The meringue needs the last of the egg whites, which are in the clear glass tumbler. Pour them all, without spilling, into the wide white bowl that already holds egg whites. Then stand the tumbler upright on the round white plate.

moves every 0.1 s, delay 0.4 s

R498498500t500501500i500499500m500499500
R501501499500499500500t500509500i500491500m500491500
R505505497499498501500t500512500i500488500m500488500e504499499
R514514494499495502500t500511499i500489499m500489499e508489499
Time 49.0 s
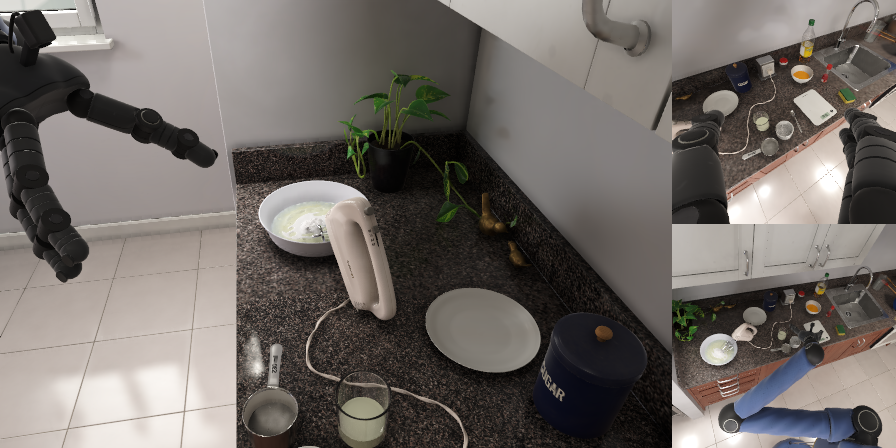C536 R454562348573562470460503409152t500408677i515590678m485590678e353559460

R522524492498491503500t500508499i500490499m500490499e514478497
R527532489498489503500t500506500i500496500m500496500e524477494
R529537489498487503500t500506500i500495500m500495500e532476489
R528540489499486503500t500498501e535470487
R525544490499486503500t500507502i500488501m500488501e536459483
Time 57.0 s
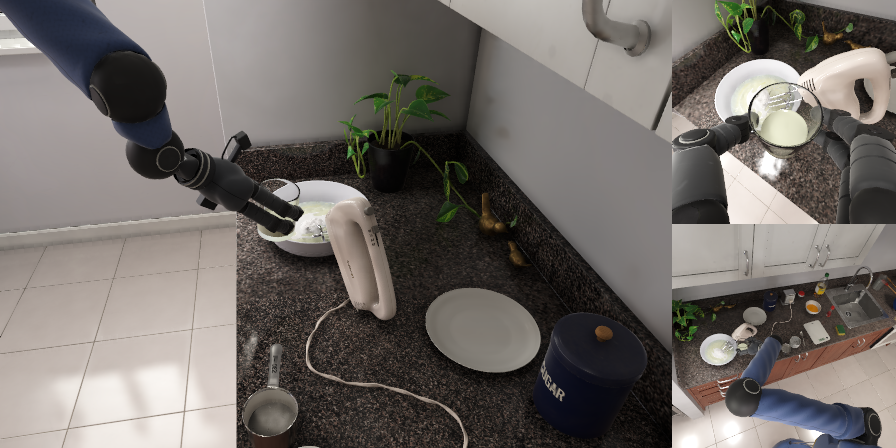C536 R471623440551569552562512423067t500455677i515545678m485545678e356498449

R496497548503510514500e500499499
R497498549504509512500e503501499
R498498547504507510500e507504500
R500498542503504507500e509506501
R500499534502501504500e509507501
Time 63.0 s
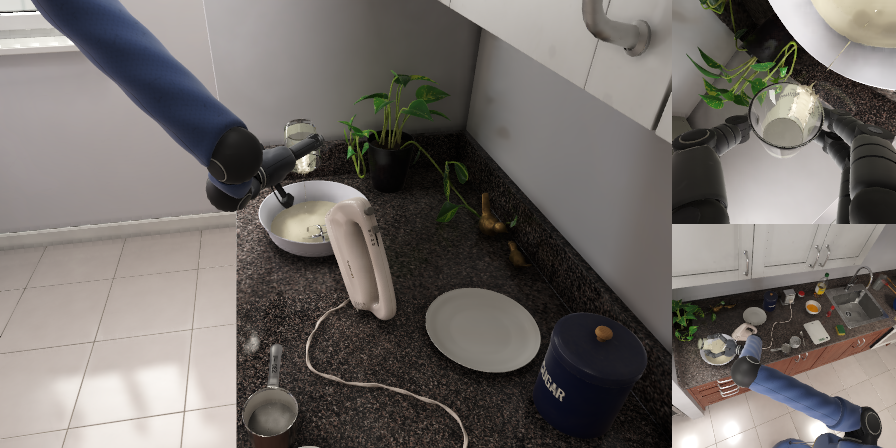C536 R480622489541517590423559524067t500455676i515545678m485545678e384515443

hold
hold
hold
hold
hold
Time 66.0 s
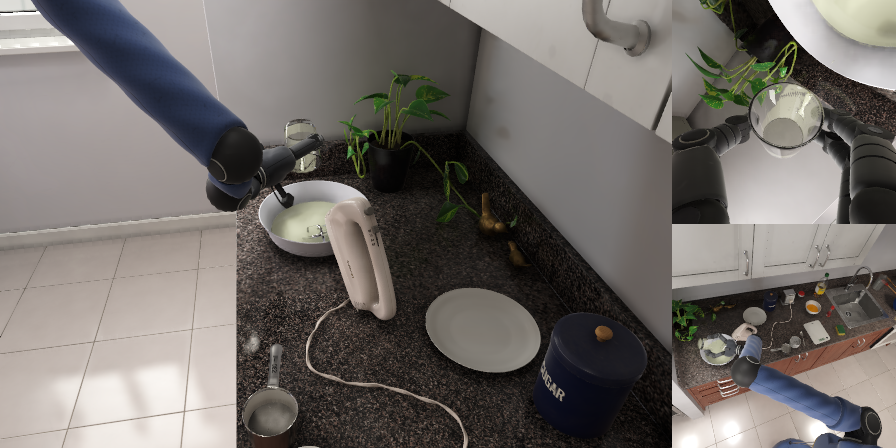C536 R480622489541517590423559524067t500455676i515545678m485545678e384515443

hold
hold
R498498501498499499500
R497498502494499499500
R496497505489499498500
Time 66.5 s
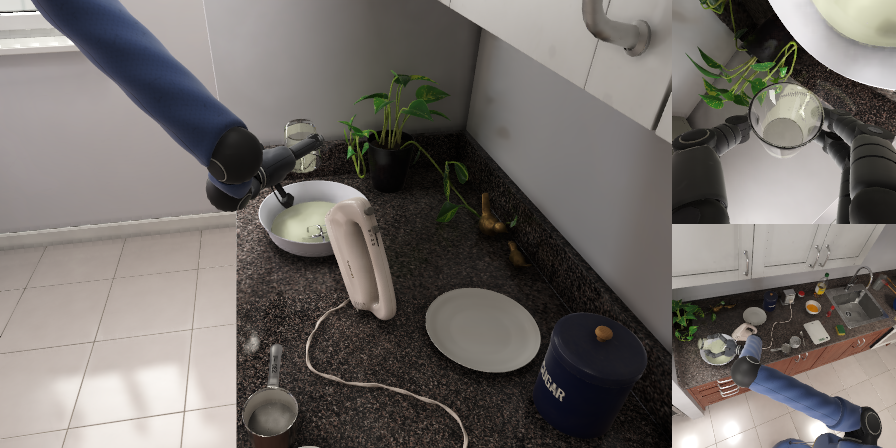C536 R480622489541517590423559524067t500455676i515545678m485545678e384515443

R496497507485499497500
R496498507482499497500
R496499507481498496500
R497497506481497496500
R498495506480497496500
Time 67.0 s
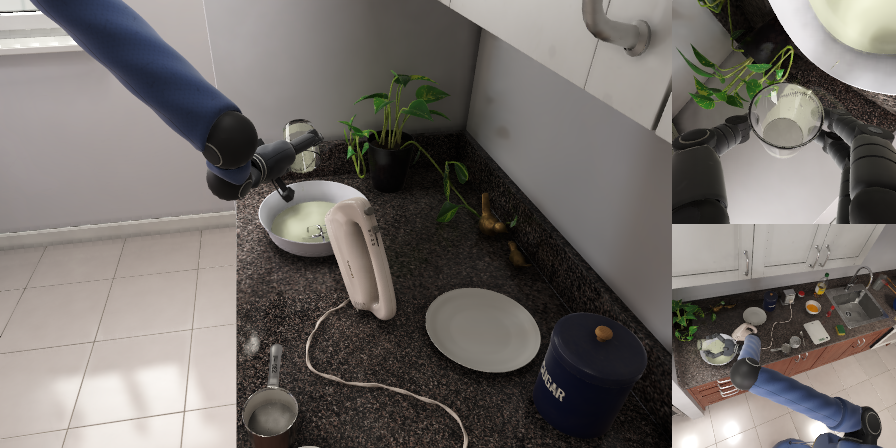C536 R480622491539529587424564513067t500455676i515545678m485545678e377509445

R499483504480498495500
R501472502481499495500e467486506
R505467498481499495500e474487503
R508470494481497495500e483493502
R513473491482495495500e494498501
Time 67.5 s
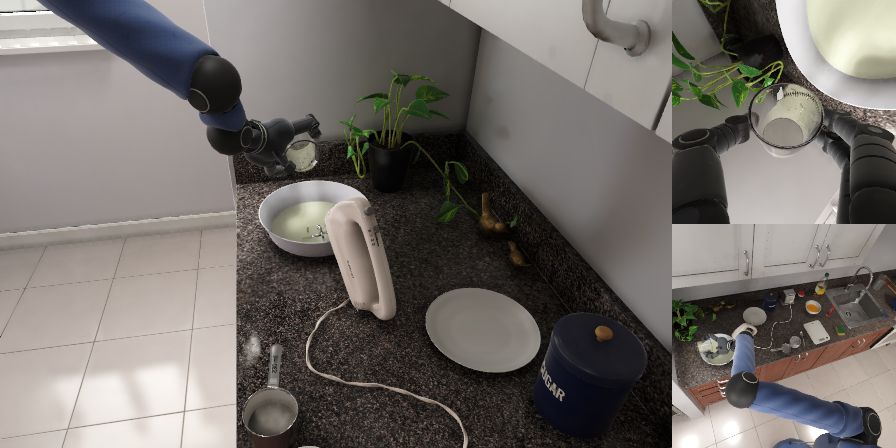C536 R479622494538552576429569488067t500455676i515545678m485545678e364505449

R516477490482493494500e501501500
R518482487483492494500
R519483484484491494500
R520485481486489494500
R521488479487488493500
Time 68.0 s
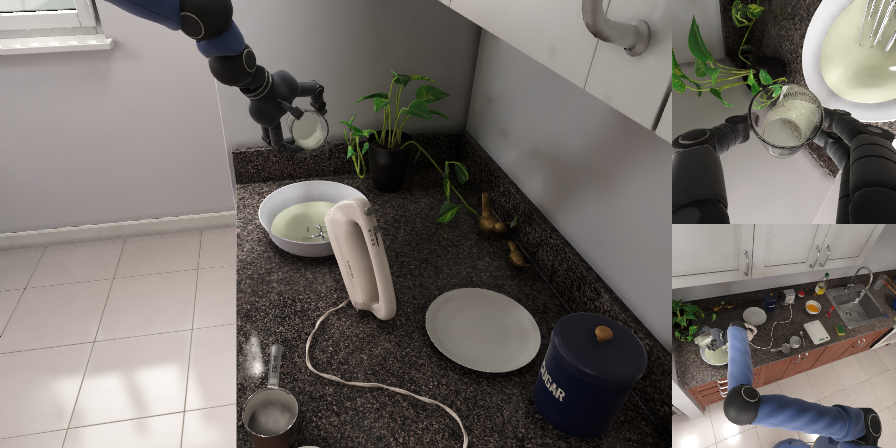C536 R485608490539573555439566456067t500455676i515545678m485545678e351498450

R523491478488488493500
R523493478488487492500e525510496
R523496476489486492500e525510495
R524497474490486492500e526512495
R525499472491486491500e526516496
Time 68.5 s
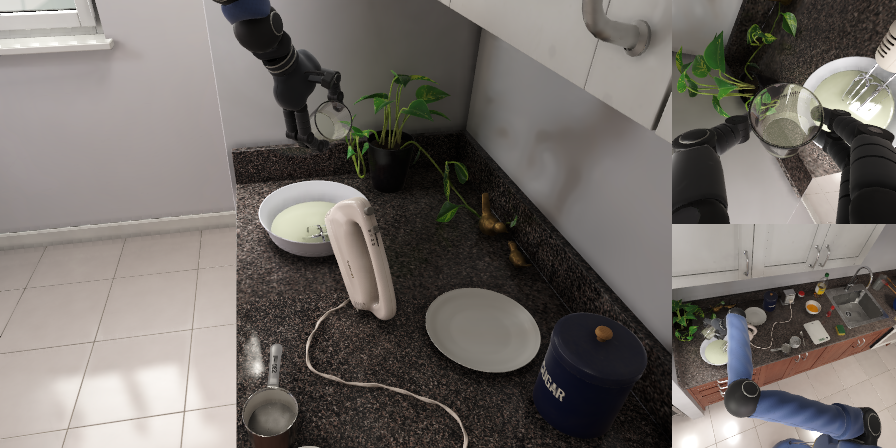C536 R496602481539581543457558431067t500455676i515545678m485545678e356500450

R525501472491486490500e525517496
R526503471491486490500e525517495
R527504468491487489500e527519495
R528507465492487489500e527523495
R530509463492487488500e527524494
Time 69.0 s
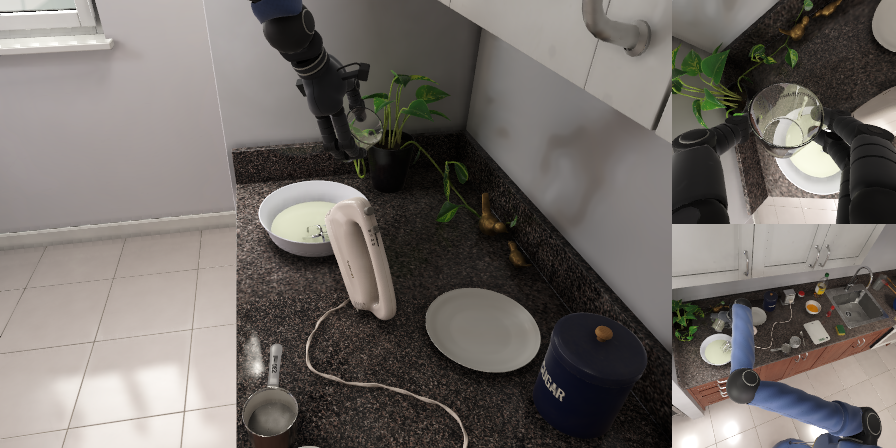C536 R510602468541583537486546412067t500455676i515545678m485545678e367505448

R530512461493488487500e528525493
R530515460493489486500e526529494
R530517459493491486500e526534494
R530519459494492486500e524534493
R529521460495494485500e523535493
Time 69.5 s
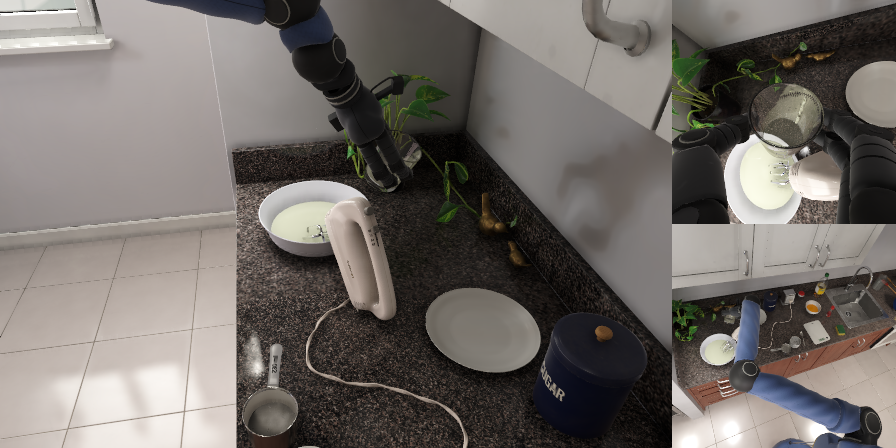C536 R529608447550579536520529407067t500455676i515545678m485545678e382517445

R527523460495495485500e521537493
R525526461495496485500e520541493
R525528460496498486500e520542491
R523532462497499490500e524540487
R521534464e529534481
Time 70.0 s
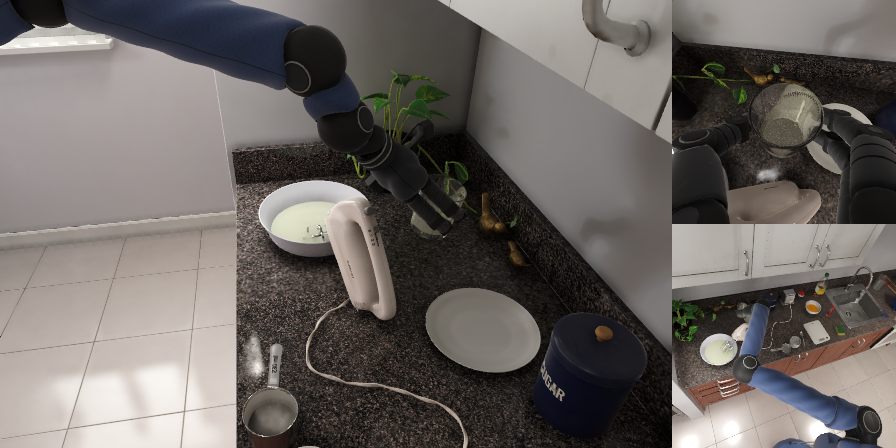C536 R546620426564569536540511409067t500455676i515545678m485545678e394533441

R517538466
R513540470e526532479
R507536480e519525484
R502529490e512520489
R498516497e506514494
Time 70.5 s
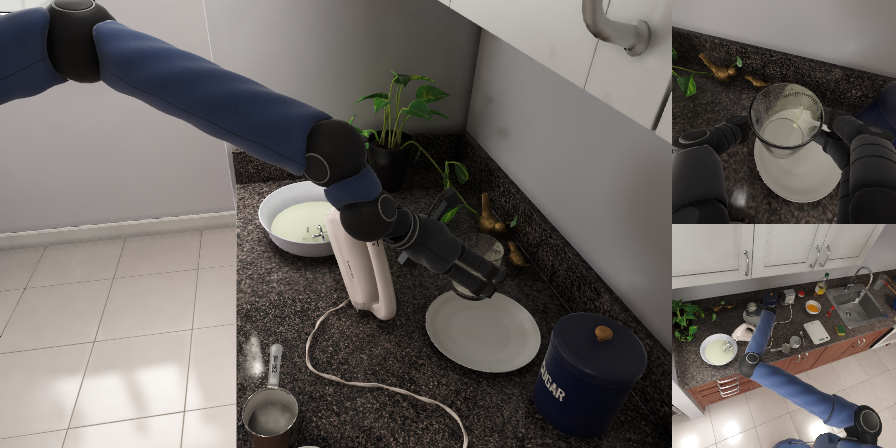C536 R560639406571561534543500410067t500455676i515545678m485545678e406551434

R497508500500500499500e504509496
hold
hold
R498498499
hold
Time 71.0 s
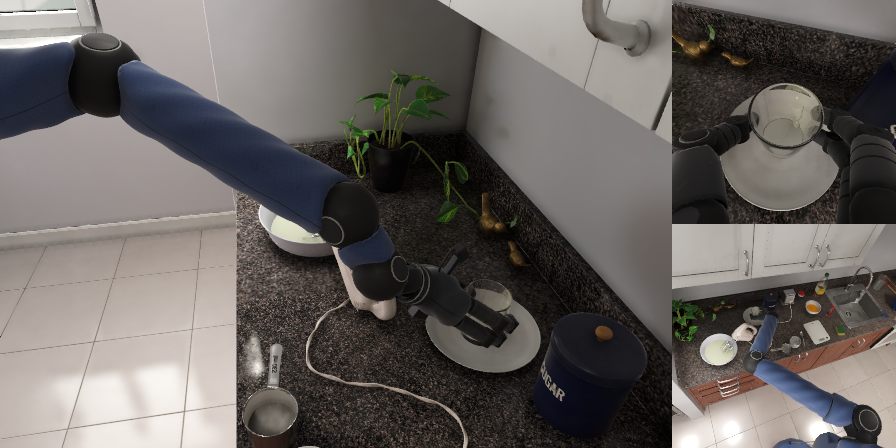C536 R562653400572560534543500410067t500455676i515545678m485545678e411559430

hold
hold
R499497500
hold
hold
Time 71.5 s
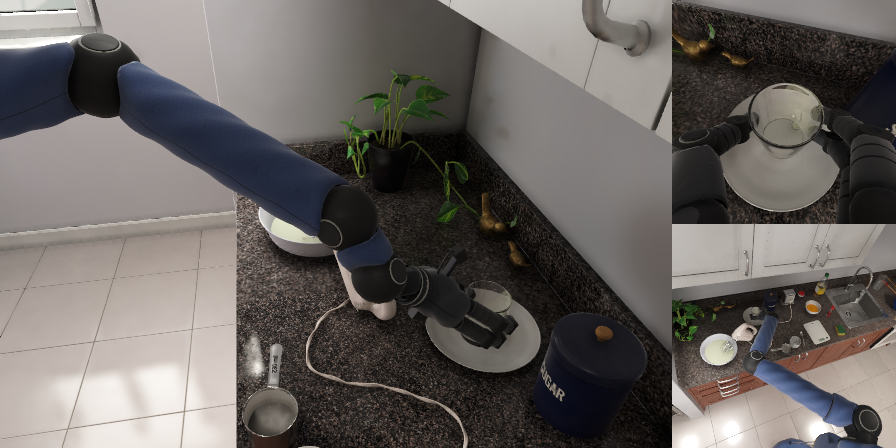C536 R562653400572560534543500410067t500455676i515545678m485545678e411559429

R498497499
hold
hold
hold
hold
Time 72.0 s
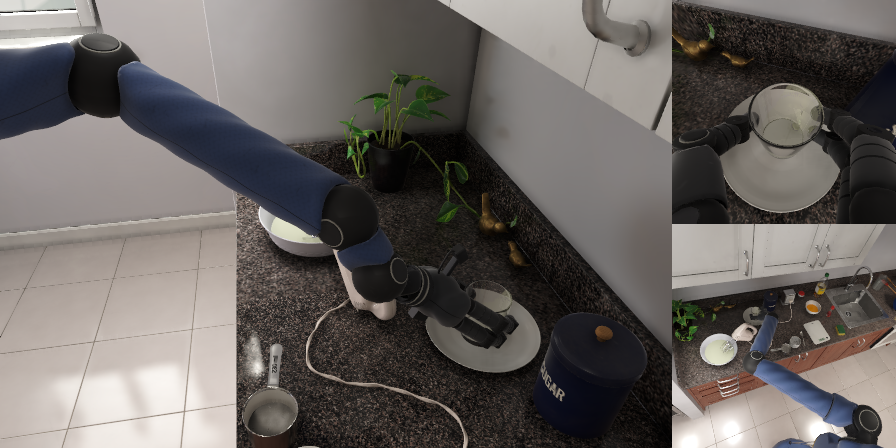C536 R562653400572560534543500410067t500455676i515545678m485545678e411559429

Rt500516497i500487498m500487498
Rt500502500i500499500m500499500
Rt500499500i500501500m500501500
Rt500498500i500502500m500503500
Rt500497500i500503500m500503500
